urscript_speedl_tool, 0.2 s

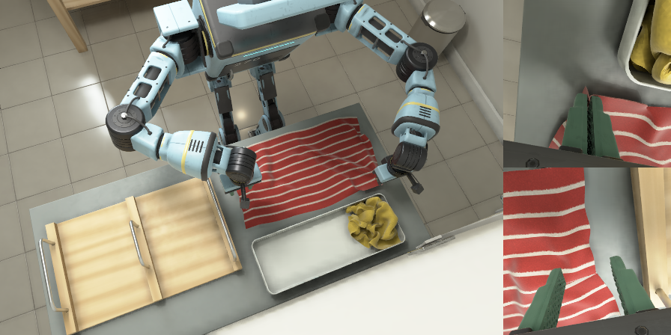R 10 1115 349, 0 100 0, -94 0 -35, 48. L 476 1166 400, 0 100 0, -93 0 -35, 3. Base. Camera 1205, 4 94 35, 100 -4 0

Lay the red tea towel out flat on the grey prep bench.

speedl(in_tool([0.086, -0.009, 0.025, 0.00, 0.00, 0.09]), a=5) # right
rq_move(138) # right
speedl(in_tool([0.000, 0.000, 0.000, 0.00, 0.00, 0.00]), a=5) # left
rq_move(242) # left
set_base([0.000, 0.000, 0.00])
